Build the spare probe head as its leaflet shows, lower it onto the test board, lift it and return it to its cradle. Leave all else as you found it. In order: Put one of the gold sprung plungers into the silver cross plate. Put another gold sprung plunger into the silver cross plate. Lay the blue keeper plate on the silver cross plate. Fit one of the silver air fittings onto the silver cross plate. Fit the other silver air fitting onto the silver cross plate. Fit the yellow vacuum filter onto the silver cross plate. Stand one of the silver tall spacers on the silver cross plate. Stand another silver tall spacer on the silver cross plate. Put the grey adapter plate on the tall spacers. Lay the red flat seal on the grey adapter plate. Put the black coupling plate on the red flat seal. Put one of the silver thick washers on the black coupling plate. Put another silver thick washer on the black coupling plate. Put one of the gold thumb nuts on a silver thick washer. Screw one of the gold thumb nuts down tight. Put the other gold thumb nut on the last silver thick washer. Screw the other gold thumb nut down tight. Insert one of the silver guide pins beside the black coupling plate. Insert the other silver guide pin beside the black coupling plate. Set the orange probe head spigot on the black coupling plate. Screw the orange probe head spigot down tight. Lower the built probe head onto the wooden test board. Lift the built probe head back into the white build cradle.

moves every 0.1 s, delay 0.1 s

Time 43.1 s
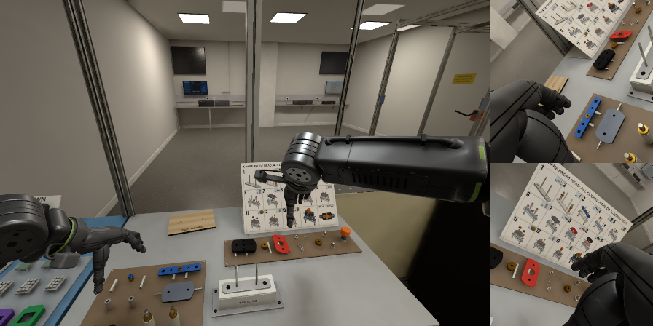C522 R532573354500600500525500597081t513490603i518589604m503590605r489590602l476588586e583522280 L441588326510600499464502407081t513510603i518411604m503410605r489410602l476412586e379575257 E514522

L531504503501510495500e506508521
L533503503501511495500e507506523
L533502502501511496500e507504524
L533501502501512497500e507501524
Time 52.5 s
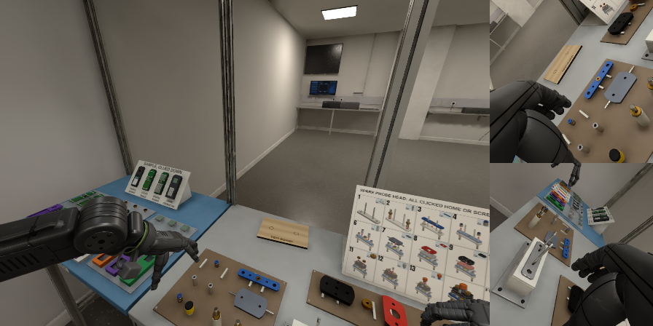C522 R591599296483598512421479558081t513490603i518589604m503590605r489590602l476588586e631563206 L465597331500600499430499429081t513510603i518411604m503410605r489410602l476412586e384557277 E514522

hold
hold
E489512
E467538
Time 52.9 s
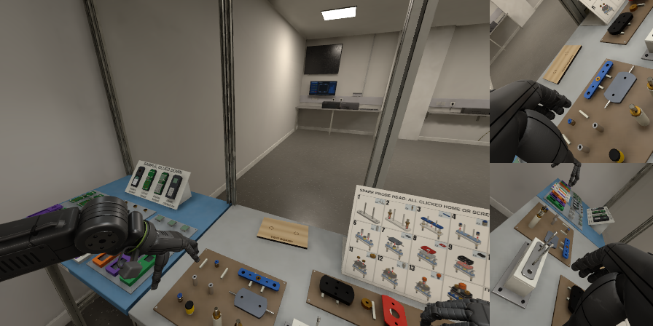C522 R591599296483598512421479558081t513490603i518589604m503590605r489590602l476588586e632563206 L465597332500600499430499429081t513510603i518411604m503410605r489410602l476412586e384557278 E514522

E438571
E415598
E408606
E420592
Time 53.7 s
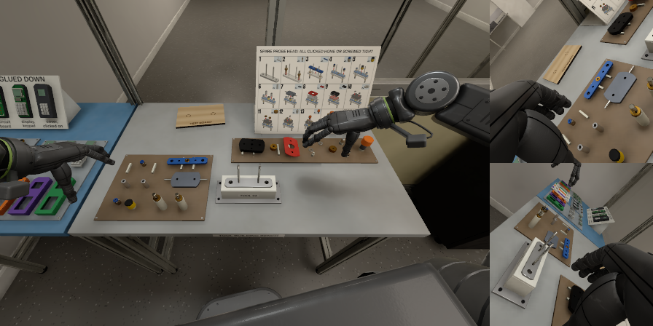C553 R552589332480598503404479516081t513490603i518589604m503590605r489590602l476588586e628552271 L423586308500600499469499405081t513510603i518411604m503410605r489410602l476412586e374547223 E488553

hold
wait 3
Li499500500m500506500r500501500
Li498500500m500528495r500517501l501507503
Li496500500m501547477r501544490l503531505
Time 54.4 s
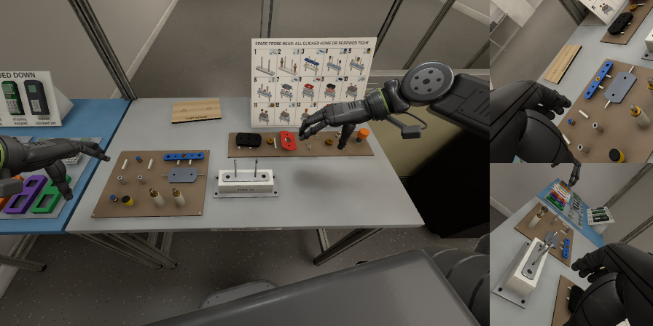C554 R550589333480598503403479515081t513490603i518589604m503590605r489590602l476588586e627552272 L422586307500600499470499404081t513510603i518411604m503411605r489410602l476412586e375546222 E487553

Li496500500m502544463r502554465l506551489
Lm502526466r502539456l505547465
Ll504525460
Lm500502493r501501483l501505476
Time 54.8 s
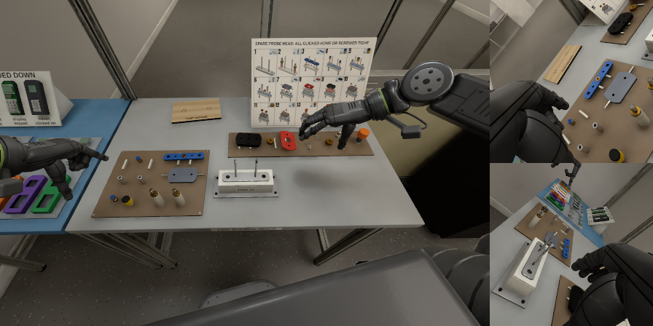C554 R550589333480598503403479515081t513490603i518589604m503590605r489590602l476588586e627552272 L422586307500600499470499404061t513510603i513412604m505462572r491465573l481463577e375546222 E487553

Lm500500495l500500493
Lt500498501i500503501r500499497l500499497
R499502497500500502500 L502499499t500492501i500509501
R498506496501500503500 L505500500500499500500t500489501i500512501
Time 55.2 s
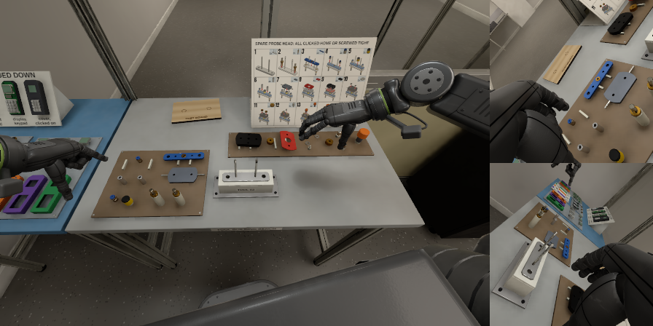C554 R550589333480598503403479515081t513490603i518589604m503590605r489590602l476588586e627552272 L422586307500600499470499404060t513510603i513413604m505463563r492466556l482468552e375546222 E487553

R498513494501501506500 L508500500500497500500t500488501i500511500l500500499
R498520494502501508500 L511500501500496500500
R498527493502501509500 L514501502500496500500i500506499
R498531494502501510500 L518501503501496500500t500497498i500510499
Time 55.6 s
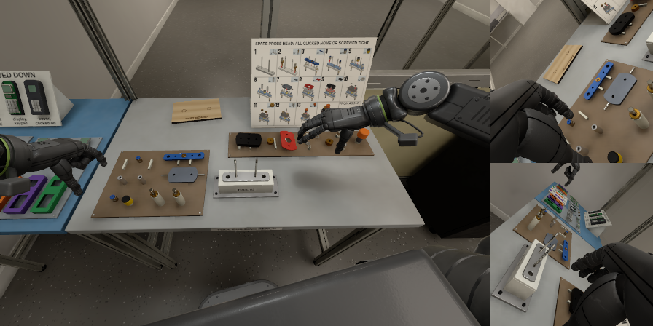C554 R550592332474597504405474515081t513490603i518589604m503590605r489590602l476588586e628554270 L424586307500600499473499404039t513497606i513427606m505463563r492466556l482467550e375546223 E487553

R498531494502501510500 L521503503501496500500t500493499i500511500
R499528495501501510500 L523504504500496500500t500490500i500512500
R500522496501501508500 L526506504500496500500t500489500i500509500
R500516497501501507500 L529508505500496500500t500489500i500505500
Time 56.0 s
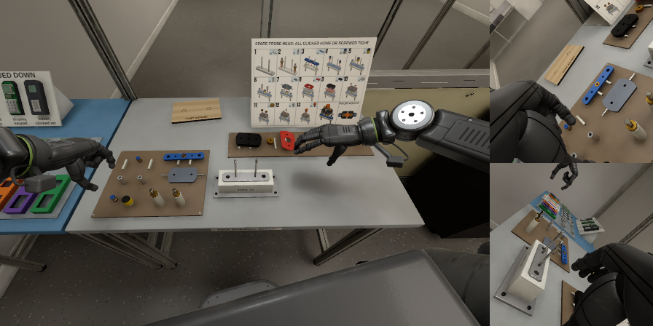C554 R548602330464593506408463516081t513490603i518589604m503590605r489590602l476588586e629555268 L430587309500600500477500403028t513491605i513438605m505463563r492466556l482467550e375543229 E487553

R500510498 L532511505501496500500t500490500i500503500
L534513505500496500500t500497499i500506499r500500499e509486540
L534516506500496500500t501485496i502519494m500500498r500500498l500500499e511488543
L533519506500496500500t499497500i499500500m500501500r500500499l501500500e513491544
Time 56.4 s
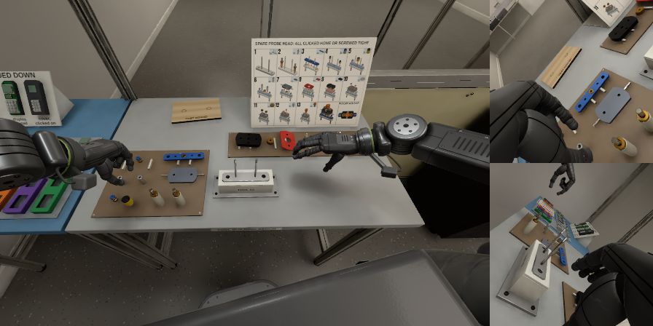C554 R548606330458591507411458516081t513490603i518589604m503590605r489590602l476588586e628556268 L440590311500600499482499402013t513480605i513444605m505463562r492466556l482467550e377539240 E487553

L530521505501496499500t500490498i501506498m500500499l500500499e513496540
L527522504501496499500t499504502i498490503m500500501r500500501l500500501
L522522503501496499500
L518522502501496500500
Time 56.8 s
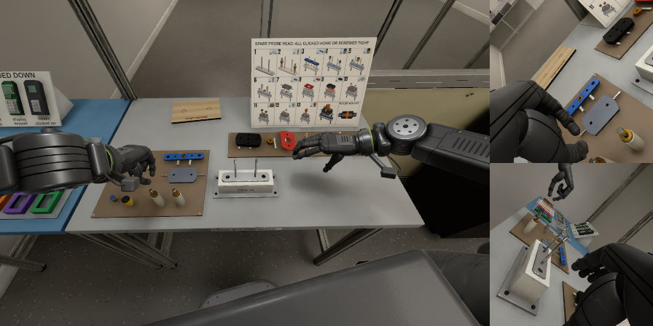C554 R548606330458591507411458516081t513490603i518589604m503590605r489590602l476588586e628556267 L450597313500600499486499401002t513472603i514452604m505463562r492466555l482467549e381537254 E487553

L512522501500496500500
L509521500500497500500
L505519500500497500500i500499500
L503516499
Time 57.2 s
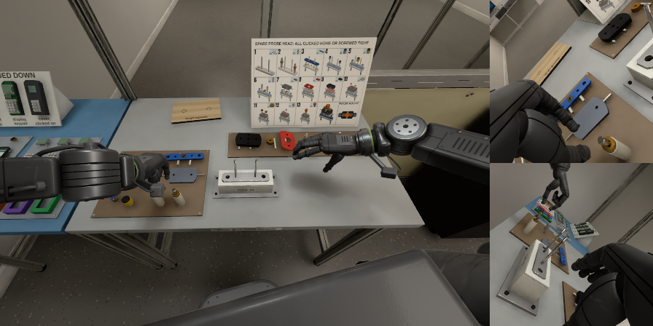C554 R548606330458591507411458516081t513490603i518589604m503590605r489590602l476588586e628556267 L455604314500600500491499400010t512477605i513445605m505463562r492466555l482467550e385539263 E487553

L501513499501498500500
L500510499
L499506499
hold
